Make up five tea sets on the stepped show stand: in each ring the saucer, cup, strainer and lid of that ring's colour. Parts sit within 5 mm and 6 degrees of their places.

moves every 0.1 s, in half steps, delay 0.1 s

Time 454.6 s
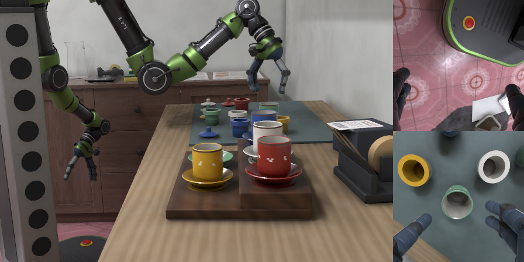C513 R554546606500600500423500564074t500454645i512545647m488545646e468536607 L374652719485595474445470422126t500575645i512426647m488426647e362544694

hold
hold
hold
R498496497
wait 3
R500522500
R502546499
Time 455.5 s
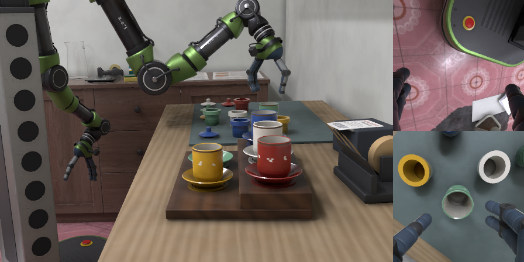C513 R554546605500600500423500564074t500454645i512545647m488545646e468536607 L374652719485595474445470422126t500575645i512426647m488426647e362544694

R502560499498500501500
R499556498
R499544498
R497532499
R497518499
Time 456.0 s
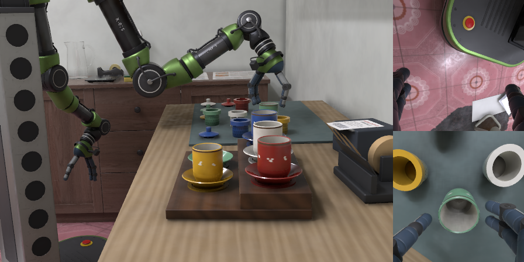C513 R555556605500600499423500564074t500454645i512545647m488545646e464538607 L374652719485595474445470422126t500575645i512426647m488426647e362544694

hold
hold
hold
Rt500504500i500496500m500496500
Rt500512500i500488500m500488500
Rt500512500i500488500m500488500
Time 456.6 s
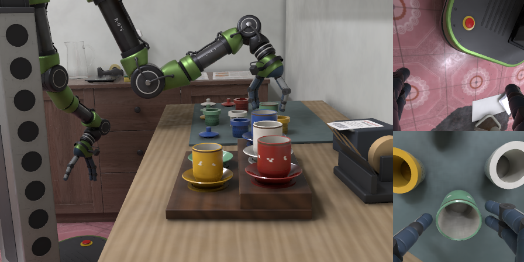C513 R555560605500600499423500564070t500456645i512543647m488543646e463538607 L374652719485595474445470422126t500575645i512426647m488426647e362544694

Rt500503500i500498500m500498500
Rt500504500i500497500m500497500
Rt500510498i500493499m500493499
Rt500517496i500487498m500487498
hold
R499494498t500515497i500487498m500486498
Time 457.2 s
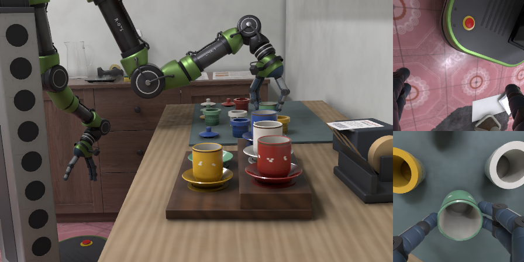C513 R555560605500600499423500564052t500466645i512534647m488535646e463538607 L374652719485595474445470422126t500575645i512426647m488426647e362544694

R497476495
R493454490502502499500
R485432471502506499500i500487497
R475422449500512500500
R464426423500520500500
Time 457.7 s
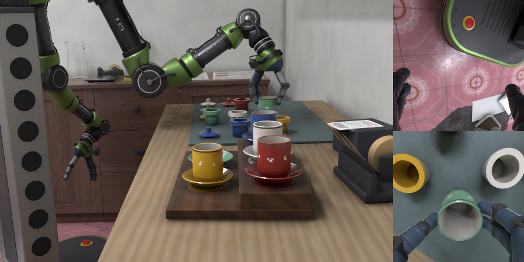C513 R554553603500600500424500565050t500467645i512534647m488534647e464537606 L374652719485595474445470422126t500575645i512426647m488426647e362544694

R453438403500524500500
R447456391500528500500
R444472383501528502500
R443484381501530502500
R443490381500530500500
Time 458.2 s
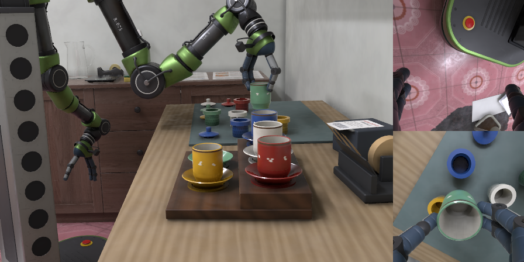C513 R545541582501600501437500578050t500466645i512533646m488534647e465537600 L374652719485595474445470422126t500575645i512426647m488426647e362544694

R442494380498530501500
R442494380498530501500
R442496380498530501500
R443496381498530501500
R443496381498530501500
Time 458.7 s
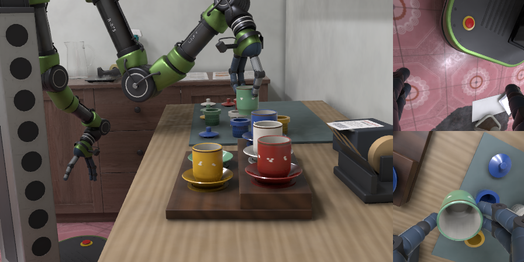C513 R532540555500600501457499590050t500466645i512533646m488534647e461538591 L374652719485595474445470422126t500575645i512426647m488426647e362544694

R443494381498528501500
R442494380498528501500
R442496380500530500500
R442498380499530498500
R443502381497530499500
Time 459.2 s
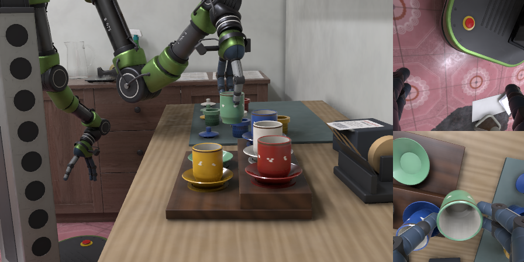C513 R522539531500600501476499597050t500466645i512533646m488534647e460537582 L374652719485595474445470422126t500575645i512426647m488426647e362544694

R444510386498528501500
R449516394498526501500
R460528416498522501500
R469534441497516499500
R481526469
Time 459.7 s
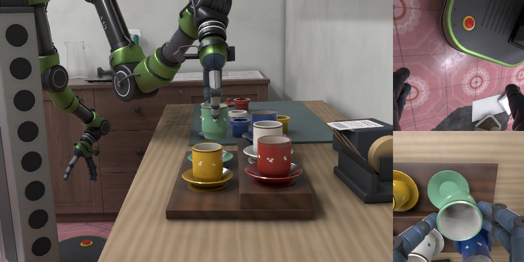C513 R509543504500600501499499600050t500466645i512533646m488534647e459534572 L374652719485595474445470422126t500575645i512426647m488426647e362544694

hold
R496500498
hold
R497498499500500500500
R497500499
R497516499
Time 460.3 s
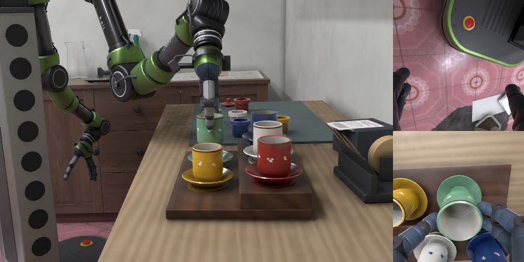C513 R507546500500600500503500600050t500466645i512533646m488534647e457535571 L374652719485595474445470422126t500575645i512426647m488426647e362544694

R497534499
R497542502
R497538502
R497528502
R497516499
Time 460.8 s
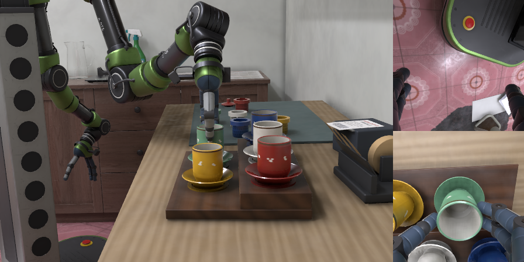C513 R507553500500600500503500600050t500466645i512533646m488534647e455536573 L374652719485595474445470422126t500575645i512426647m488426647e362544694

hold
hold
R498500501
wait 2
Rt500508499i500494499m500493499
Rt500501500i500500501m500500501
Rt500499500i500502500m500502500
Rt500498500i500503500m500503500
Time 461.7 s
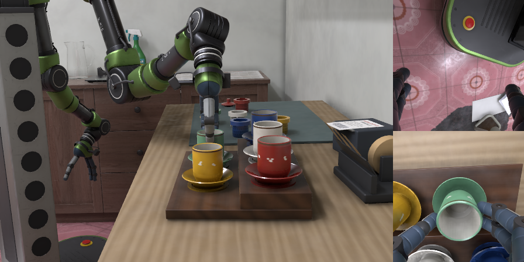C513 R507555500500600500503500600052t500466645i512534647m488534647e455536574 L374652719485595474445470422126t500575645i512426647m488426647e362544694

Rt500497500i500503500m500504500
Rt500492500i500507500m500507500
Rt500490500i500509500m500508500
hold
hold
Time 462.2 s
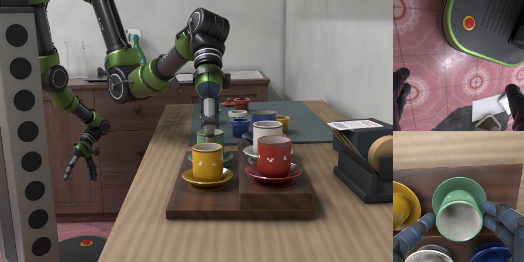C513 R507556500500600500503500600067t500458645i512541647m488542647e455536574 L374652719485595474445470422126t500575645i512426647m488426647e362544694

hold
R497486502
R497466507
R502444521500494500500
R508428543500488500500
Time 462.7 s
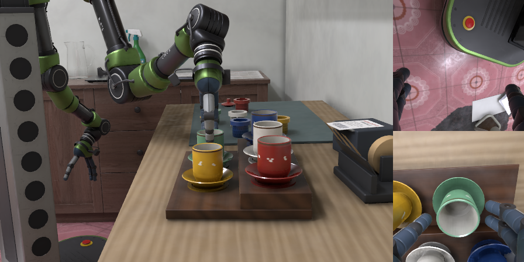C513 R507552500500600500503500600074t500454645i512545647m488545647e455536574 L374652719485595474445470422126t500575645i512426647m488426647e362544694

R514430573500482500500
R519444599500476500500
R521464616500472500500
R523482625500470500500
R523494630500468500500
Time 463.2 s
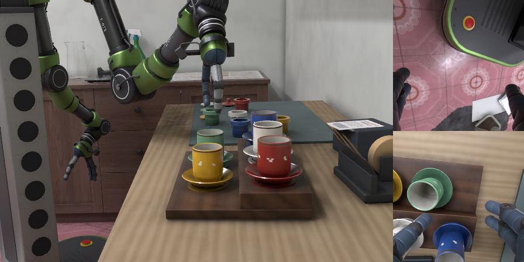C513 R511540519500600499486501599074t500454645i512545647m488545647e456537579 L374652719485595474445470422126t500575645i512426647m488426647e362544694

R523504630501468502500
R523510630503468501500
R525512628503468501500
R525512628502468499500
R525512628502468499500
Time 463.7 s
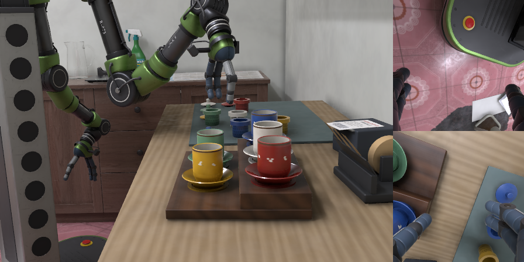C513 R517541548500600499462501593074t500454645i512545647m488545647e451541591 L374652719485595474445470422126t500575645i512426647m488426647e362544694

R522512628502468499500
R524512627503468501500
R524512627503468501500
R525512628503468501500
R525512628502468499500
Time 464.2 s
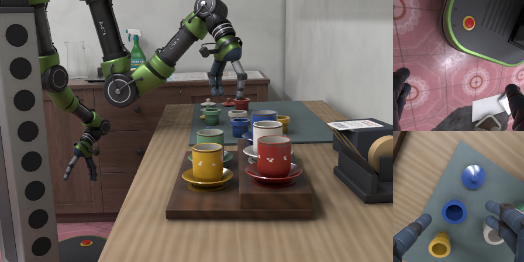C513 R523544577500600499441501580074t500454645i512545647m488545647e446543599 L374652719485595474445470422126t500575645i512426647m488426647e362544694

R525512628502468499500
R525512628502468499500
R525512628503468501500
R528512629503468501500
R528512629503468501500
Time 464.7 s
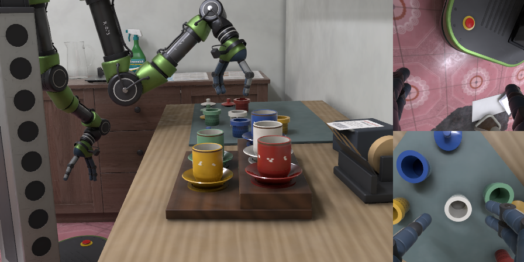C513 R528547606500600499423500563074t500454645i512545647m488545647e446543605 L374652719485595474445470422126t500575645i512426647m488426647e362544694

R526512627502468499500
R525510628502468499500
R525512628502468499500
R525512628503468501500
R524512624503470501500
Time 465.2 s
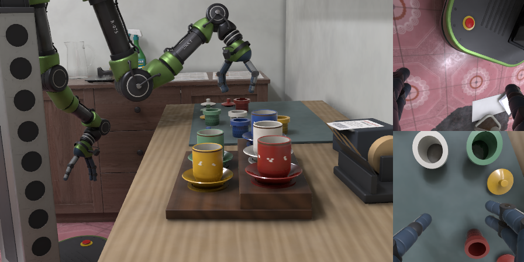C513 R534550635500600499409500542074t500454645i512545647m488545647e451541612 L374652719485595474445470422126t500575645i512426647m488426647e362544694

R525510621502470499500
R523508608502474499500
R518506590502478499500
R511504563502484499500
R505502533
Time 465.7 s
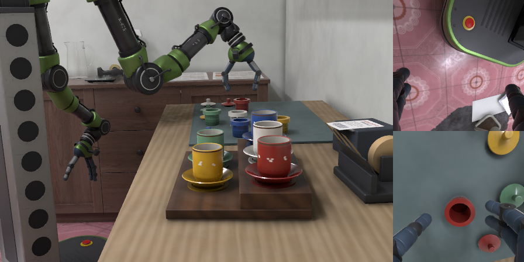C513 R539552659500600499403500523074t500454645i512545647m488545647e458538621 L374652720485595474445470422126t500575645i512426647m488426647e362544694

hold
hold
hold
R499520498503500501500
R501540497
R499550496
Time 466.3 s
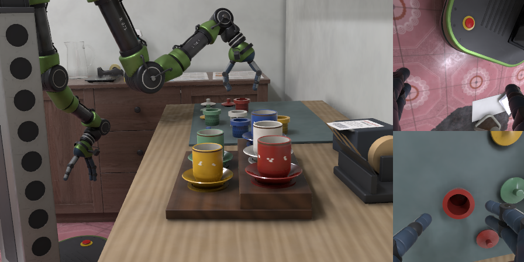C513 R540554662500600500402500521074t500454645i512545647m488545647e459537622 L374652719485595474445470422126t500575645i512426647m488426647e362544694

R499546498
R499534498
R499524498
R499512498
hold
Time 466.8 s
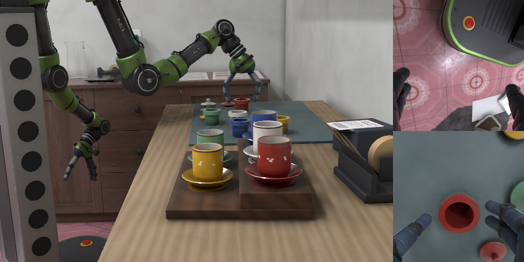C513 R540563662500600500402500521074t500454645i512545647m488545647e456539620 L374652720485595474445470422126t500575645i512426647m488426647e362544694

hold
hold
Rt500509501i500492500m500492500
Rt500513501i500488500m500489500
Rt500512500i500488500m500488500
Rt500502500i500498500m500498500
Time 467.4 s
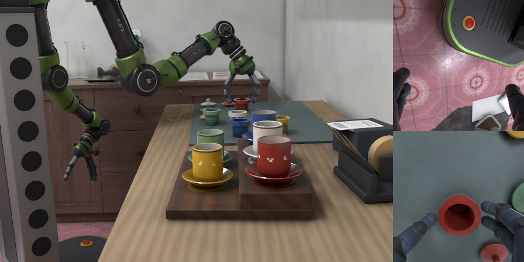C513 R540564662500600500402500521057t500463646i512537647m488537647e456539620 L374652720485595474445470422126t500575645i512426647m488426647e362544694

Rt500506498i500495499m500495499
Rt500511497i500492498m500492498
Rt500514497i500489498m500489498
Rm500489498
R498488494i500489499m500488498
R497470485500502500500i500489498
